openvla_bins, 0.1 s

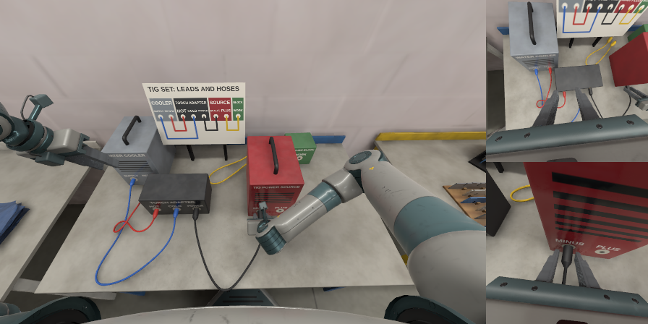R 78 240 794, -2 5 100, 100 -2 2, 39. L -417 7 552, 16 32 93, 98 -13 -12, 42. Base. Head 0 50. Camera 1649, 0 -64 -77

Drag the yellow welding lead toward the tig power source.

134 125 116 129 126 126 79 128 128 128 128 128 128 84 128 128 128 128 128
